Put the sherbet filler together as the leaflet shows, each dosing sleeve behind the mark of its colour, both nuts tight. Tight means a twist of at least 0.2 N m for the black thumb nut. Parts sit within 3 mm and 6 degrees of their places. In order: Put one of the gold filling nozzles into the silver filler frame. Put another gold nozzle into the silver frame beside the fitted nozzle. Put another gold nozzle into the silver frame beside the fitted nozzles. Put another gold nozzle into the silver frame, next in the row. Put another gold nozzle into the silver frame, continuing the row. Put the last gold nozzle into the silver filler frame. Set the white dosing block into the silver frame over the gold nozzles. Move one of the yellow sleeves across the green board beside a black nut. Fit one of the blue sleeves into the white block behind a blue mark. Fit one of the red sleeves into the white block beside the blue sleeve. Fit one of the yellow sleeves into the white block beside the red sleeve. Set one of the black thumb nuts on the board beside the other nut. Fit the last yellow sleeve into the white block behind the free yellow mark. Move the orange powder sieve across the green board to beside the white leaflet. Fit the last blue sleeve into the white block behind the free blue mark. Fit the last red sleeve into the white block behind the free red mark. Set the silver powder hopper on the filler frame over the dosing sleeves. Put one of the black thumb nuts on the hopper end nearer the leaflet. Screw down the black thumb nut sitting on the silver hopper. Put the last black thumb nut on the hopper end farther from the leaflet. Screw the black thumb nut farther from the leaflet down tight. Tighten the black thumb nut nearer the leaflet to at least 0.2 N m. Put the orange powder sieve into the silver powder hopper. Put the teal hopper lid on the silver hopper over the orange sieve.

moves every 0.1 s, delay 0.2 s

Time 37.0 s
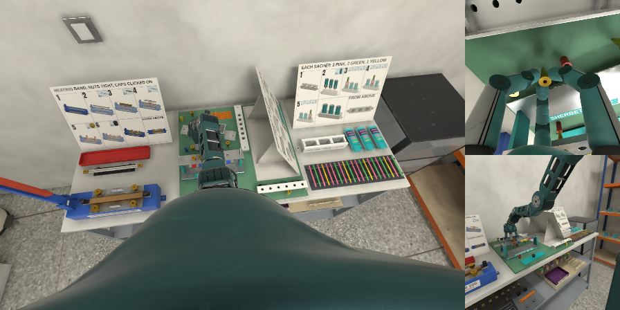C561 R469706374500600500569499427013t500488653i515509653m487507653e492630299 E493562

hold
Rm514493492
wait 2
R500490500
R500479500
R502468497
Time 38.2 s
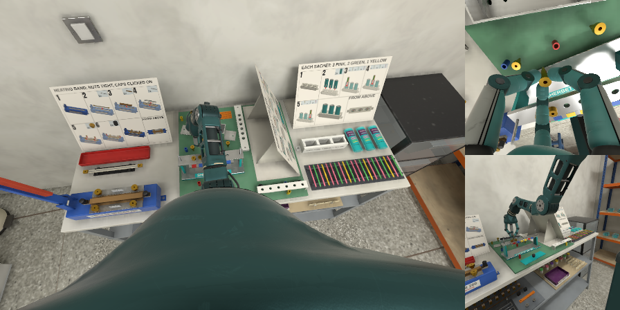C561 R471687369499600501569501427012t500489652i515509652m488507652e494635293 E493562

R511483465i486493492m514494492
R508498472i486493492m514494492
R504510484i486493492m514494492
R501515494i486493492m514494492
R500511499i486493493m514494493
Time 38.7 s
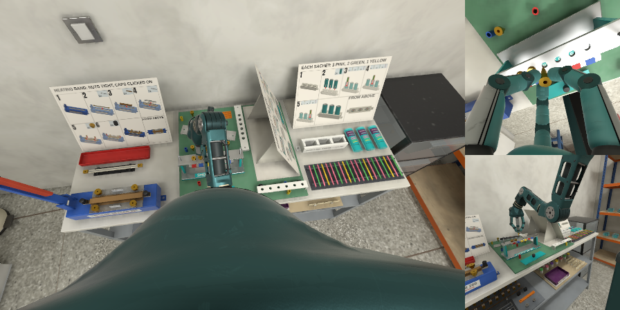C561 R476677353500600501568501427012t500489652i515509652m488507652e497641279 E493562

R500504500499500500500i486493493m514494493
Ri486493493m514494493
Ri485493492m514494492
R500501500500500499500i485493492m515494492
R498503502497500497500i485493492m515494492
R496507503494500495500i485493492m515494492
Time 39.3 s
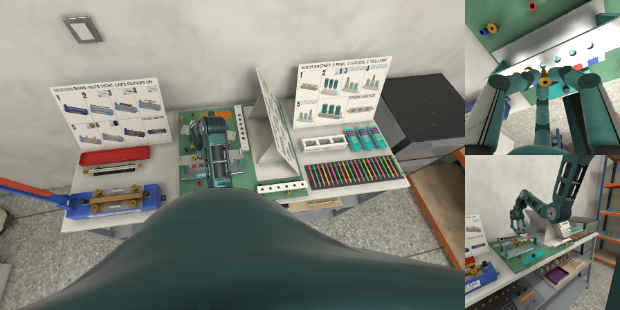C561 R476681352500600500568500427012t500489652i515509652m488507652e498642277 E493562

R496511502495500496500i485493492m515495492
R498515500i485493492m515495492
R500516499i485493492m515495492
R500515498500500500500i485493492m515495492
R500509499i485493492m515495492
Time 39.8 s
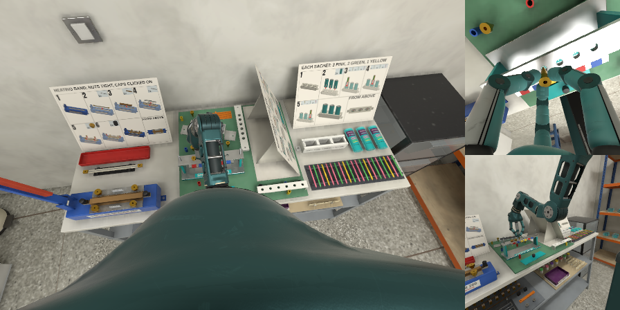C561 R475685353505600494568492427012t500489652i515509652m488507652e496641280 E493562

Ri485493492m515495492
Ri485493492m515495492
Ri485493492m515495492
Rt500506497i488495494m511496494
Rt500502499i496498498m504499498
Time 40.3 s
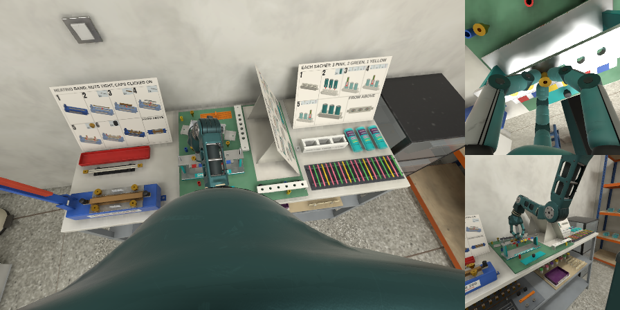C561 R475689352505600494568492427012t500489652i515509652m488507652e496641279 E493562

R500499500t500499500i501500500m499500500
Rt500499500i501501500
R500498501t500498500i501501500m499501500
Rt500498500i502501500m498501500
R500497500t500493500i505503500m495503500
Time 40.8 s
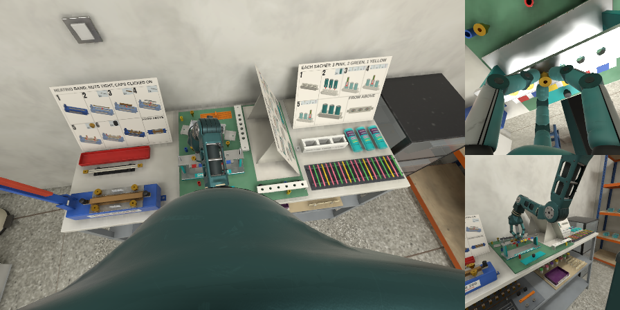C561 R475689353505600494568492427016t500487652i517510652m486508653e496641279 E493562

R500491500t500493500
R500484500t500494500i502501500
R500487500t500497500i499500500
R500495500
hold
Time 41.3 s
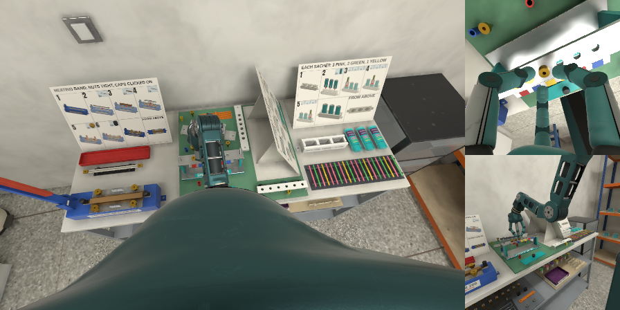C561 R475684353505600494568492427028t500479652i521512652m481511653e496641280 E493562

Rt500499500
R501500502
R508497510
R516494521500500501500t500497500i502501500m497502500
R526497533501500502500
R532504541502500503500
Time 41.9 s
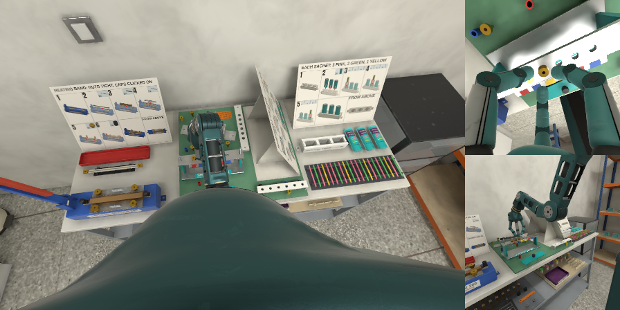C561 R476684354505600494568492427028t500478652i520511652m481511653e496640282 E493562

R535515542503499503500
R533524539503499502500
R527531528504500501500
R521533518504500501500
R512530508
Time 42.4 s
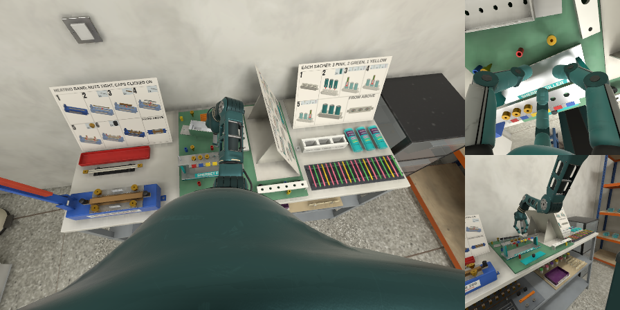C561 R491688373501600496569497428033t500475652i521512652m478513653e502633296 E493562

R505523504
R501513500
R500505500
hold
hold
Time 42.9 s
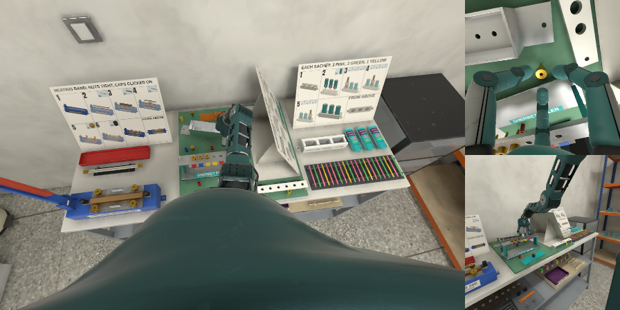C561 R497701379500600499569500427033t500475652i521512652m478513653e505629302 E493562

R498504499
R496509499
R497511499
R499510499
R500507499
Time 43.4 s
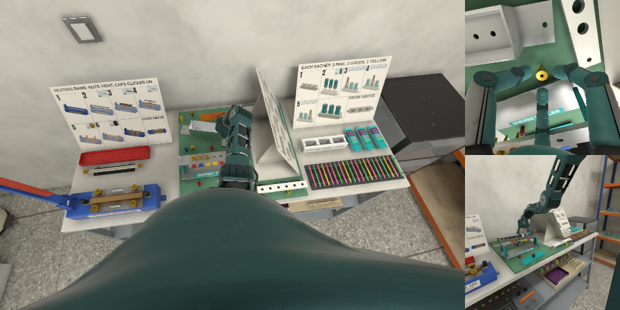C561 R497703378500600500569500427033t500475652i521512652m478513653e505629302 E493562

hold
hold
Rt500502500i498499500m503498500
Rt500504500i496498500m505497500
hold
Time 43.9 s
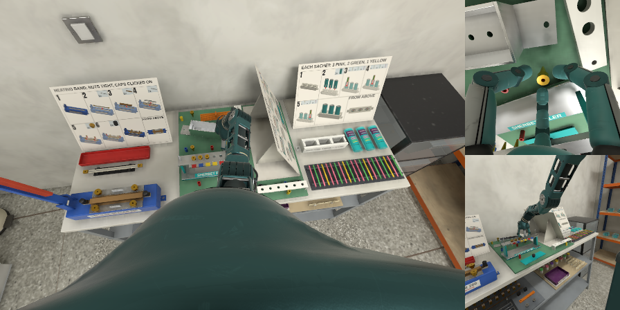C561 R496706378500600500569500427033t500475652i521512652m478513653e505628303 E493562

Rt500504500i496498500m505497500
Rt500504500i496498500m505497500
Rt500504500i496498500m505497500
Rt500504500i496498500m505497499
Rt500504500i496498500m505497499
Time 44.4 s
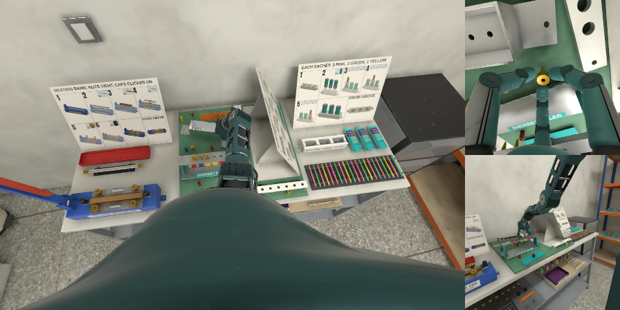C561 R496706378500600500569500427020t500481652i516509652m485509653e505628303 E493562

Rt500504500i496497500m505497500
Rt500502499i496498498m504498498
Rt500506497i491495495m509495495
Rt500510494i486492491m514492490
hold
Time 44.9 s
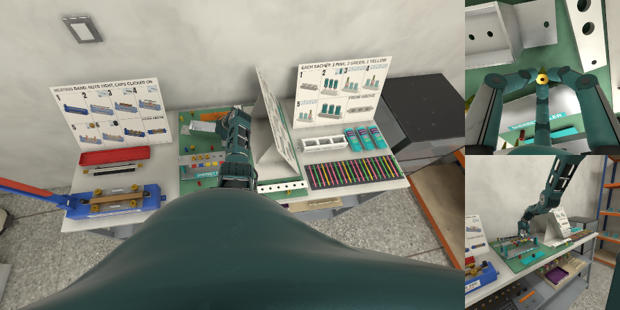C561 R496706378500600500569500427014t500483653i514508653m488507653e505628303 E493562

Rm513493492
Rt500509496
Ri488493493
hold
R500498500
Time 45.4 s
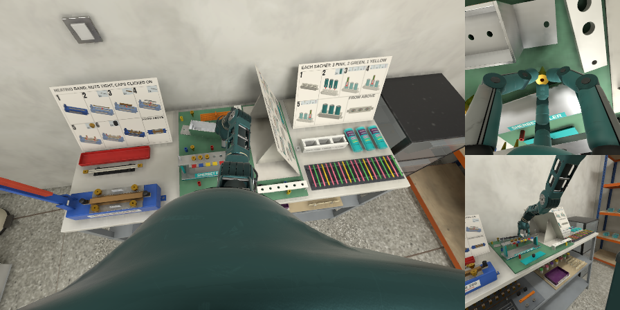C561 R496706378500600500569500427012t500484652i513507652m489506652e505628303 E493562

R500491500
R499483499
R498475497
R495469493
R490464486
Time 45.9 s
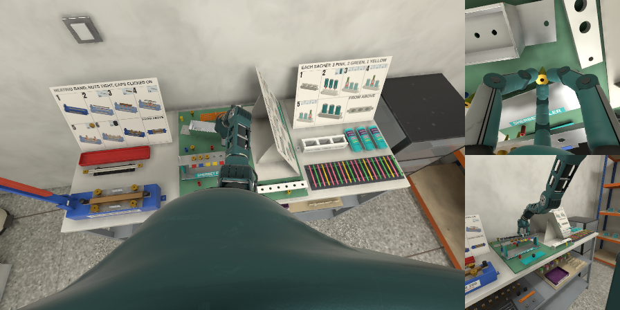C561 R496701378500600500569500427012t500484652i513507652m489506652e505629301 E493562

R485461479500500500500
R483462472
R482465469500501500500
R482472466
R482481465
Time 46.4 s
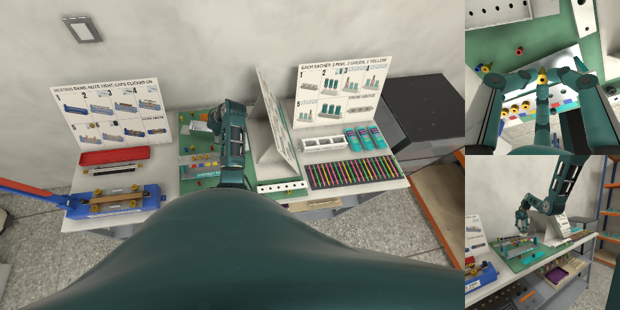C561 R490683368500600501569501427012t500484652i513507652m489506652e502636291 E493562

R486494469
R490505477498501500500
R495513487
R498515495499500500500
R500511499
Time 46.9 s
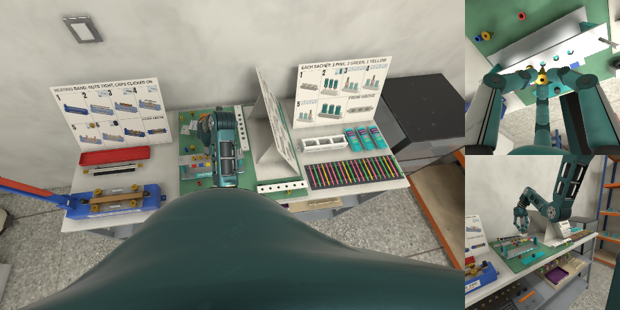C561 R483677354500600501568500426012t500484652i513507652m489506652e500642279 E493562

hold
hold
hold
R501505500501500501500
R501510501
R501514500501500501500
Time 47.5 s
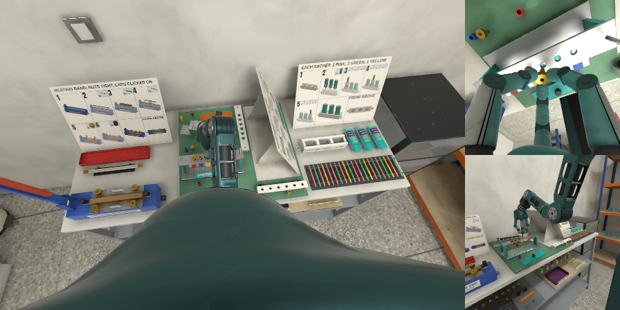C561 R483681353500600500568500426012t500484652i513507652m489506652e500642277 E493562

R500514500i488492492m511493493
R500513499
R500511500
R500507500i488492493m511492493
hold
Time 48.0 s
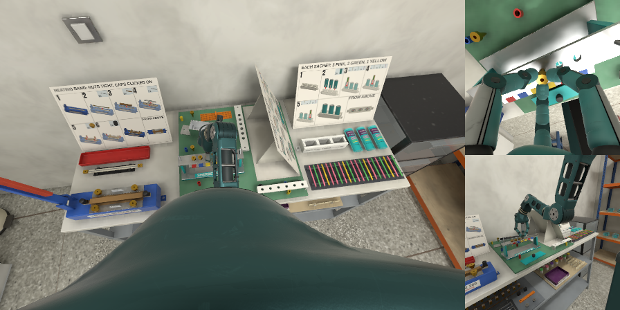C561 R483687353499600501568501426012t500484652i513507652m489506652e500643275 E493562

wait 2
R500499500t500505498i494496497m506496497
Rt500499500i499500500m501500500
R500498500i501500500m499500500
R500498500t500498500i501501500m499501500
R500498500t500498499i502501499m498501499
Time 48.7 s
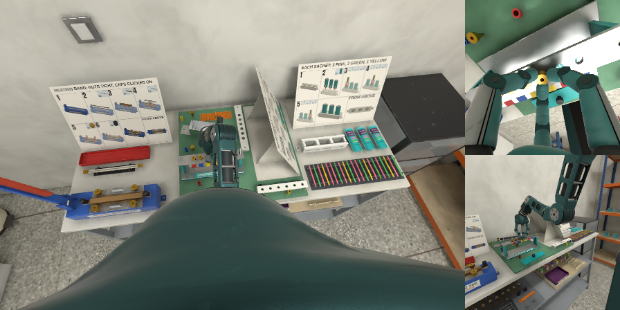C561 R483689353499600501568502426013t500484652i513508652m488507652e500643274 E493562

R501497500t500497499i502501499m498501499
R500490500t500497500i503502500m497502500
R500485500m495503501
R499488500i503502501m495503501
R500495500t500499501
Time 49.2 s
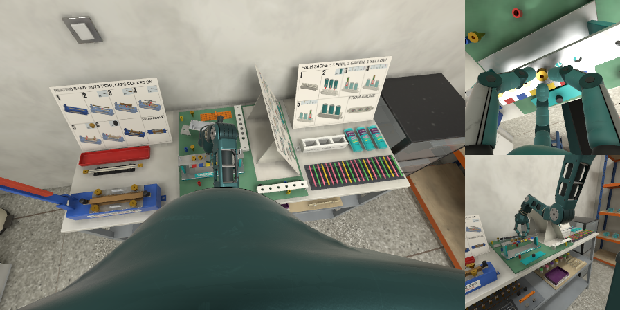C561 R483687353499600501568502426020t500480651i516509651m486508652e500643275 E493562

hold
hold
R494498506
R486495513499500500500t500497500i502501500m498501500
R478495523i503502500m497502500
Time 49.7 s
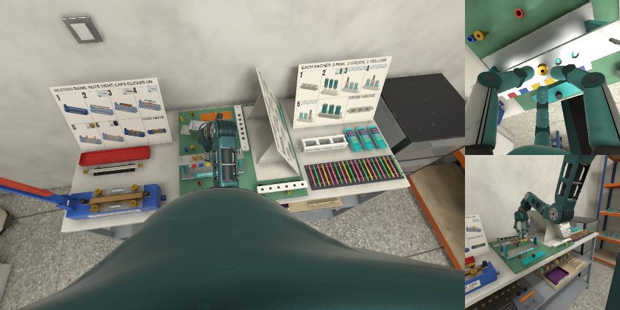C561 R483684353499600501568502426027t500478653i519511652m481511653e500643275 E493562

R472498529498499500500t500497500
R466506531
R463514529
R464523525
R468528521501500499500
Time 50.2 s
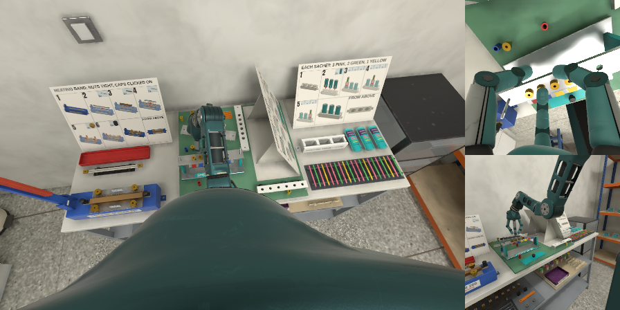C561 R472683364499600499568500427033t500475653i522512652m478513653e495637288 E493562

R476530514502499499500
R485528506
R494524501
R500517500
R501509500
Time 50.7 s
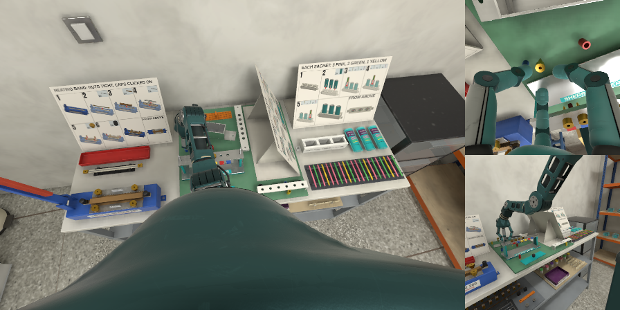C561 R457697373500600499569499428034t500475653i522513652m478513653e488630298 E493562

hold
R500501500
hold
hold
R499505498
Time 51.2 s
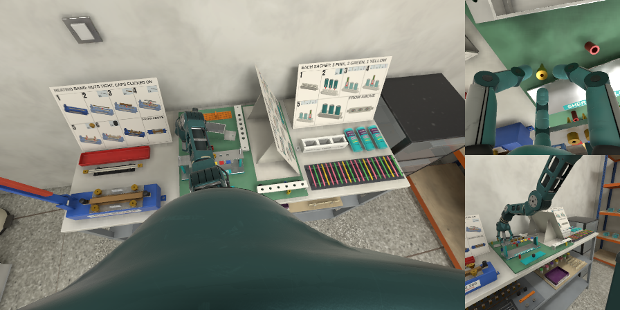C561 R457701373500600500569500428034t500475653i522513652m478513653e487630298 E493562

R498510497500501500500
R498512497
R499510499
R500506499
R500502500
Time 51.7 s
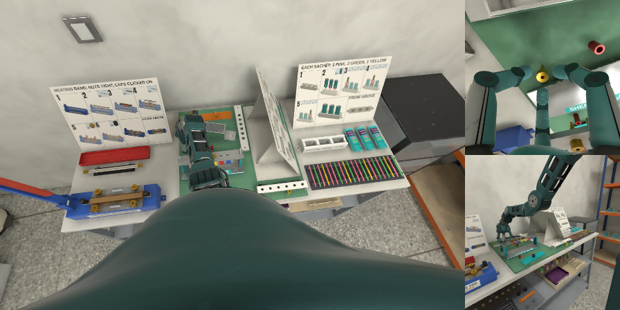C561 R456705372500600500568500427034t500475653i522513652m478513653e487630299 E493562

hold
Rt500503500i498499500m503498500
Rt500505500i496498500m505497500
Rt500505500
Rt500505500i496498500m505497500
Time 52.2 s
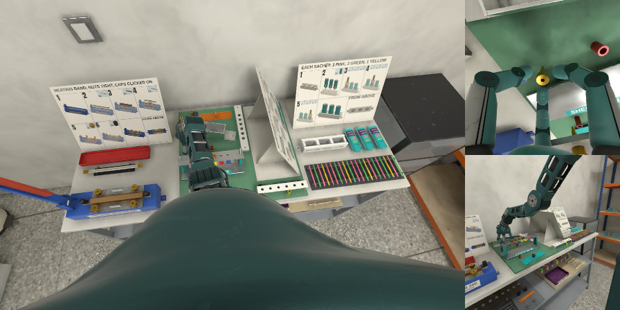C561 R456706372500600500568500427032t500476653i521512652m479512653e487629299 E493562

Rt500505500i496498500m505497500
Rt500505500i496498500m505497500
Rt500505500i496498500m505497500
Rt500505500i496498500m505497500
Rt500501499i499499499m502499499
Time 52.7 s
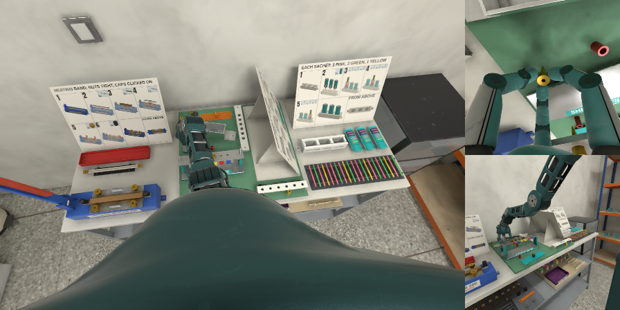C561 R456706372500600500568500427017t500484653i516509652m486508653e487629299 E493562

Rt500505498i494496497m507496496
Rt500508495i489493493m512493492
Rt500511494i486492492m514492491
hold
R500498500m513493493
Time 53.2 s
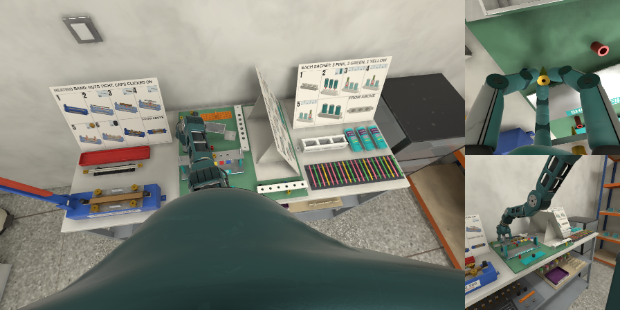C561 R456706372500600500568500427013t500486653i515508652m488507652e487629299 E493562

R500490500
R501481500
R506472498
R515467495
R526463490
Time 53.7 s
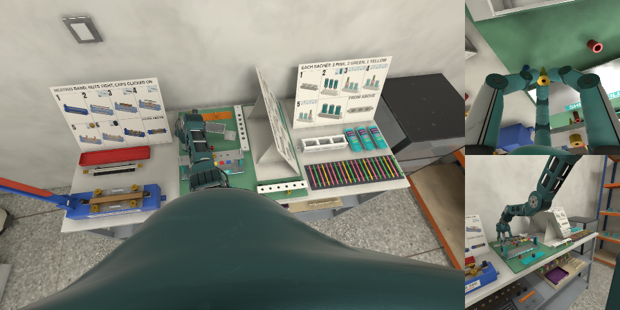C561 R457701372500600500568500427012t500486652i514508652m489507652e487630297 E493562

R535463485
R540465481
R542469480500501500500
R543474478
R542480476
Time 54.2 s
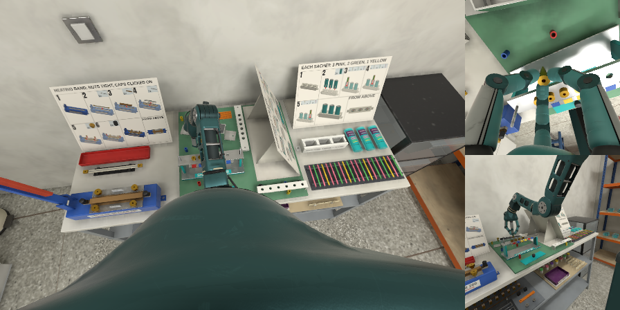C561 R470684367500600501568501427012t500486652i514508652m489507652e494637289 E493562

R535493477
R525505480
R514514487
R506516495499500499500
R501512499
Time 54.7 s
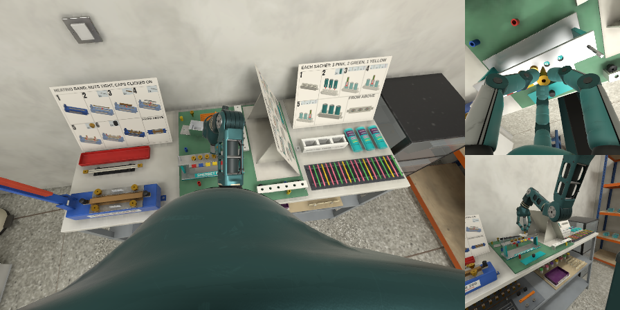C561 R489678355499600501568501426012t500486652i514508652m489507652e501641280 E493562

hold
hold
hold
R499503500498500499500
R499508499497500498500
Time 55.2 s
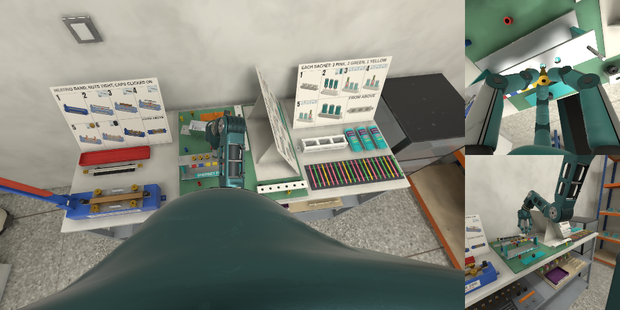C561 R490682354500600500568500426012t500486652i514508652m489507652e502642277 E493562

R499512500498500498500
R500514500499500499500
R501514500
R501512499
R501507499
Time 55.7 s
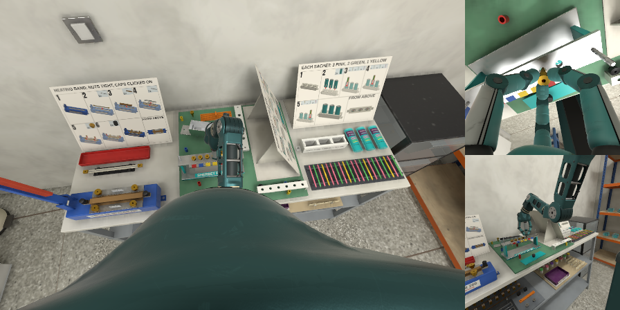C561 R490687354503600497568496427012t500486652i514508652m489507652e501642278 E493562

hold
hold
Rt500507497i490493495m510495495
R500499500t500502499i497498498m503498498
R500498500t500499500i501500500m499500500
R500498500t500499500i501501500m499501500
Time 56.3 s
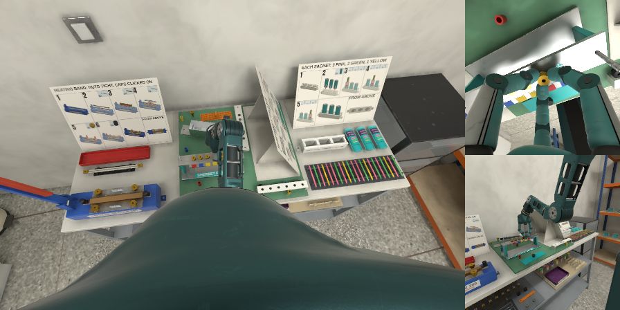C561 R490689354502600497568496427012t500486652i514508652m489507652e502642277 E493562

R500498500t500498500i501501500m499501500
R500497500t500498500i502501500m498501500
R500490500t500495500i504502500m494503500
R500484500t500495500
R500487500i502501500
